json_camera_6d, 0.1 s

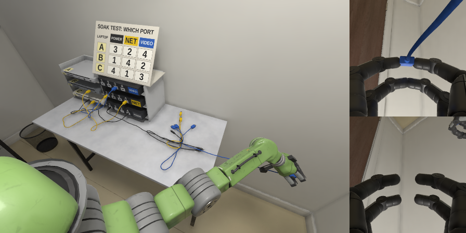R 572 184 397, 53 39 75, -50 -57 65, 20, tips 18 -18 131, 18 18 130, -18 18 131, -18 -18 131. L 524 246 655, 79 50 36, 8 -66 75, 15, tips 18 14 130, 18 -17 130, -18 -5 132, -18 5 131. Base. Head 25 41. Camera 1504, 0 -75 -66
{"right": {"position": [0.572, 0.184, 0.397], "rotation": [-0.680, 0.725, 0.110, -0.502, -0.569, 0.651], "gripper": 0.020, "thumb": [0.018, -0.018, 0.131], "index": [0.018, 0.018, 0.130], "middle": [-0.018, 0.018, 0.131], "ring": [-0.018, -0.018, 0.131]}, "left": {"position": [0.524, 0.246, 0.655], "rotation": [-0.612, 0.559, 0.559, 0.081, -0.659, 0.748], "gripper": 0.015, "thumb": [0.018, 0.014, 0.130], "index": [0.018, -0.017, 0.130], "middle": [-0.018, -0.005, 0.132], "ring": [-0.018, 0.005, 0.131]}, "base": [0.000, 0.000, 0.000], "head": [0.435, 0.721]}

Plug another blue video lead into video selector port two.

{"right": {"position": [0.573, 0.185, 0.397], "rotation": [-0.680, 0.725, 0.110, -0.502, -0.570, 0.651], "gripper": 0.021, "thumb": [0.018, -0.018, 0.131], "index": [0.018, 0.019, 0.130], "middle": [-0.018, 0.018, 0.131], "ring": [-0.018, -0.019, 0.130]}, "left": {"position": [0.525, 0.247, 0.655], "rotation": [-0.613, 0.558, 0.559, 0.081, -0.659, 0.748], "gripper": 0.000, "thumb": [0.019, 0.009, 0.127], "index": [0.021, -0.008, 0.126], "middle": [-0.018, 0.007, 0.124], "ring": [-0.018, -0.006, 0.124]}, "base": [0.000, 0.000, 0.000], "head": [0.433, 0.722]}
